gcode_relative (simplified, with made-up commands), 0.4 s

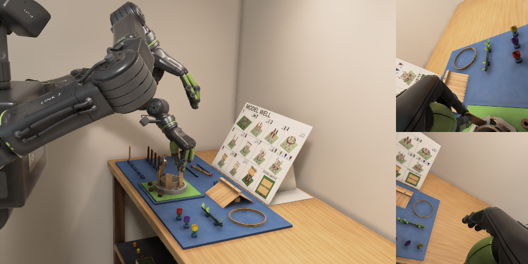R 426 9 392, 0 0 -100, 100 0 0, 96, tips 15 -12 123, 21 106 124, 4 106 125, -13 107 122, -28 104 102. L 500 313 106, 4 -4 -100, -77 63 -6, 0, tips 15 -39 125, 17 -52 126, 7 -43 67, -9 -41 60, -21 -40 54. Base. Camera 330 -1023 601, 16 95 -26, 99 -15 4

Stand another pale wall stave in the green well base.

T2 G91 G1 X0.6 Y0.2 Z-9.7
